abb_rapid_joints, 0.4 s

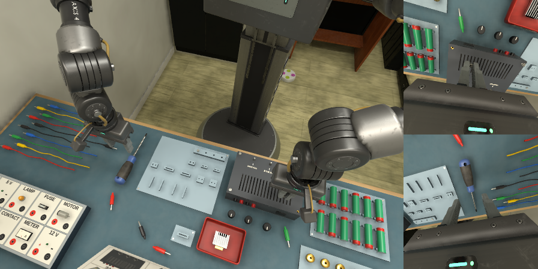R joints 99 13 -125 73 -61 17 -40, 614 -185 119, 0 0 -100, 20 -98 0, 51. L joints 97 37 -118 103 -66 0 -14, 507 289 107, 0 0 -100, 20 -98 0, 8. Torso joints 777. Base. Camera 777 200 719, -45 -28 -85, -50 86 -2
T_ROB_R: MoveAbsJ [98.6,13.4,-124.5,73.3,-60.7,16.9,-39.5], vmax, fine, tool0;
T_ROB_R: g_MoveTo 50.6;
T_ROB_L: MoveAbsJ [97.2,37.2,-117.8,103.2,-65.8,0.4,-13.5], vmax, fine, tool0;
T_ROB_L: g_MoveTo 7.8;
Set_torso [777.2];
Set_base [0.0,0.0,0.0];

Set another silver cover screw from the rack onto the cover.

T_ROB_L: MoveAbsJ [97.3,42.0,-119.0,99.9,-65.4,1.3,-21.4], vmax, fine, tool0;
T_ROB_L: g_MoveTo 5.2;
